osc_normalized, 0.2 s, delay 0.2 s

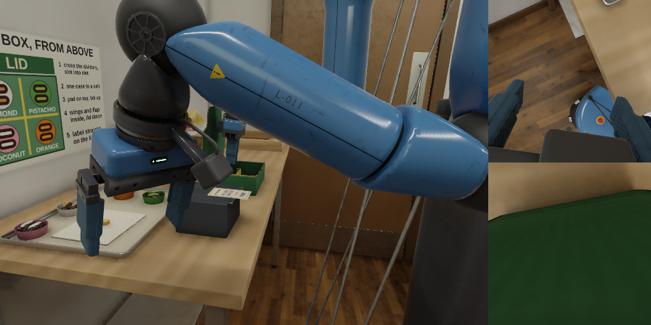R 295 -427 880, 8 -2 -100, -26 -97 0, 14. L 425 135 933, 22 -27 -94, -76 -64 0, 94. Base. Camera 324 482 1100, -7 -97 -24, -100 7 3

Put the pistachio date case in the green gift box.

[0.000, 0.000, 0.000, 0.000, 0.000, 0.000, 0.70, 0.000, 0.000, 0.000, 0.000, 0.000, 0.000, -1.00, -0.011, -0.042, -0.019]
